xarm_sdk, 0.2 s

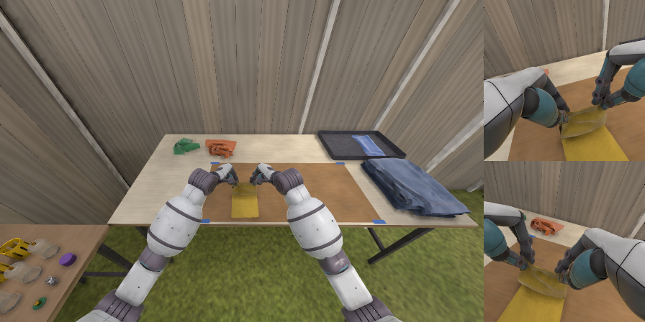R 655 -66 925, 15 38 -91, 99 0 16, 0, tips 21 53 153, 36 64 155, 5 66 155. L 657 32 922, 15 -41 -90, -99 0 -16, 0, tips 17 -53 153, 26 -68 156, 5 -68 155. Base. Head 0 42. Camera 118 0 1551, 74 0 -67, 0 -100 0
right.set_servo_cartesian([654.8, -65.7, 924.8, 169.8, -21.9, 93.7])
right.set_gripper_position(0)
right.move_thumb(21.1, 53.5, 153.0)
right.move_index(35.9, 63.8, 155.4)
right.move_middle(5.3, 65.7, 154.7)
left.set_servo_cartesian([656.9, 31.9, 922.3, -169.8, -23.9, -94.3])
left.set_gripper_position(0)
left.move_thumb(17.1, -53.4, 153.2)
left.move_index(26.0, -67.9, 155.8)
left.move_middle(5.4, -68.0, 155.3)
base.move(0.0, 0.0, 0.0)
head.move(-0.1, 42.0)

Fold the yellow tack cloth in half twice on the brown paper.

right.set_servo_cartesian([677.6, -66.8, 924.7, 174.1, -22.1, 92.1])
right.move_thumb(24.9, 78.9, 141.6)
right.move_index(28.6, 44.8, 146.9)
right.move_middle(6.4, 55.8, 149.7)
left.set_servo_cartesian([679.7, 33.1, 922.1, -174.1, -23.6, -92.5])
left.move_thumb(24.7, -80.5, 141.5)
left.move_index(28.5, -46.4, 147.5)
left.move_middle(6.6, -57.9, 149.9)
head.move(-0.1, 41.9)
